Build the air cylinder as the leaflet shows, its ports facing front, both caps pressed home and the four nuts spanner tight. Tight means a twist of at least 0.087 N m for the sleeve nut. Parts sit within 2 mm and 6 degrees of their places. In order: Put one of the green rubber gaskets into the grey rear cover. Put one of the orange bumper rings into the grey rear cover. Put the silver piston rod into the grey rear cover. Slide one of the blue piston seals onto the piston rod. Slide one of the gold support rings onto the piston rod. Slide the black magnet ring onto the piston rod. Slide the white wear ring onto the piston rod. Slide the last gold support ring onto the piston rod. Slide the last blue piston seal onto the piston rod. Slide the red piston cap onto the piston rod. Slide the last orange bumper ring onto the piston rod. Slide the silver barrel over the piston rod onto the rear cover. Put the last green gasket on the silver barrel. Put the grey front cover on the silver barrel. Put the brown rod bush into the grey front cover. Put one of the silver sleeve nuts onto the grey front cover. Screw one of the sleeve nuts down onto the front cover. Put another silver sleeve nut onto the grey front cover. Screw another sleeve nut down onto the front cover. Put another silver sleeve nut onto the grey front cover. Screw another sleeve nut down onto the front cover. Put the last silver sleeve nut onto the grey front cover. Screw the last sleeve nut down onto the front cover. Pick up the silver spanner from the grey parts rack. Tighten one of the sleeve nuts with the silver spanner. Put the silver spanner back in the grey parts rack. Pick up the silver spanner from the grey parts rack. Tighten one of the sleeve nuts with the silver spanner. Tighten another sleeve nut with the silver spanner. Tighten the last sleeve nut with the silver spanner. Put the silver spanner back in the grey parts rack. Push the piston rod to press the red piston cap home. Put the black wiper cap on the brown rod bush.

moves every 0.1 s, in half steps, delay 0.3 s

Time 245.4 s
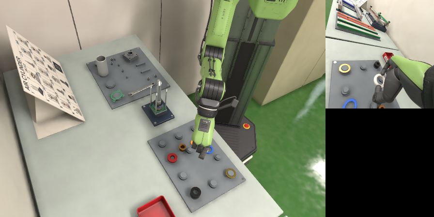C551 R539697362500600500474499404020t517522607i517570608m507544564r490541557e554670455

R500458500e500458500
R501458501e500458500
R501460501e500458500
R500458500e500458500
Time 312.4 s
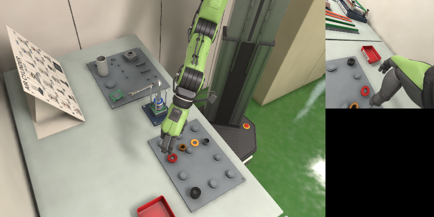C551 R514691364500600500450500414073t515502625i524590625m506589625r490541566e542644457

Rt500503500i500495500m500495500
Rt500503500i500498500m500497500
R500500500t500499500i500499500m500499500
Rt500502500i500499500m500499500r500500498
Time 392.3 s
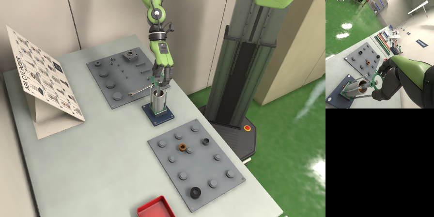C551 R500673422476595479548493413048t515514624i524577625m506578625r490541563e481577501

R500504500
R500518500e500520503
R500534500e500536503
R500544500e500544503
R499542499e500542500
R500530497e500532500
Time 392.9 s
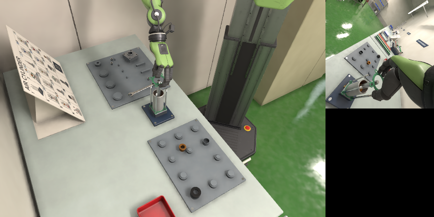C551 R500675422476595479548493413048t515514624i524577625m506578625r490541563e481581501

R501514499
hold
R501498501
hold
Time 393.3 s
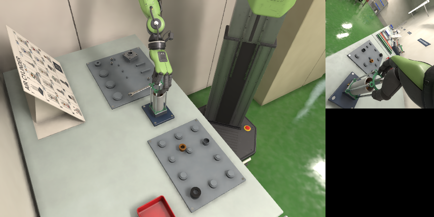C551 R500683422476595479548493413048t515514624i524577625m506578625r490541563e481587501

hold
R500502500
R500506500e500510503
R501514499e500516503
R501514499e500516500
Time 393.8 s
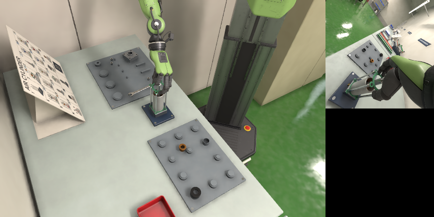C551 R500683422476595479548493413048t515514624i524577625m506578625r490541563e481587501

Rt500502500
Ri500499500
hold
Rm500499500
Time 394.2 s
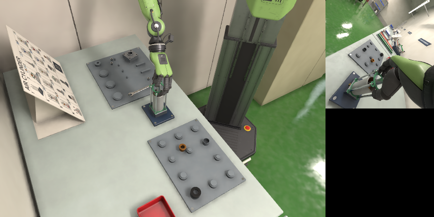C551 R500685422476595479548493413047t515515624i524576625m506578625r490541563e481589501

Ri500499500
R500500500499498501500
R500498500493498502500
Rt500502500m500499500
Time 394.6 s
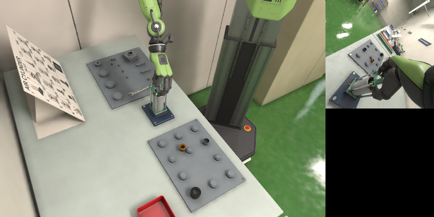C551 R500685422476595479548493413046t515515624i524576625m506578625r490541563e481589501

R501498501494500500500i500499500
hold
hold
Ri500498500m500498500
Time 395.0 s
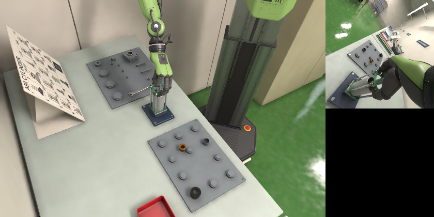C551 R500685422475594476549491413046t515516624i524576625m506577625r490541563e481592505

R500502500
R500508500m500499500e500504497
R500514500e500512497
R500512500e500510497
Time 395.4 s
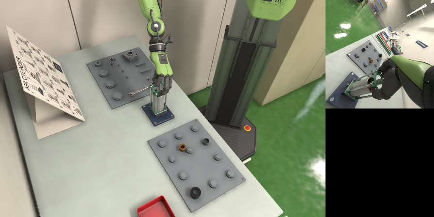C551 R500685422475594475549490414045t515516624i524575626m506577625r490541563e481593505

Rt500502500m500499500
Rt500501500i500502500r500499503
hold
hold
